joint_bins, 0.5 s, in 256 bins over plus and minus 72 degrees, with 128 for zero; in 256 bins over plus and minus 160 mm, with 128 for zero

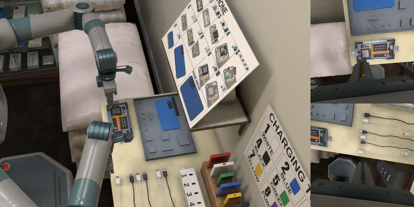R joints 91 58 -84 128 -85 95 -110, 472 -285 112, 0 0 -100, 0 -100 0, 8. L joints 81 26 -79 113 85 -99 88, 530 71 63, 0 0 -100, 5 -100 0, 10. Torso joints 631. Base. Camera 474 -846 1219, 17 59 -79, 98 -21 5

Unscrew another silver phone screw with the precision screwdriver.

128 128 128 128 128 128 128 17 131 128 125 128 129 131 22 0 127 128 128 128
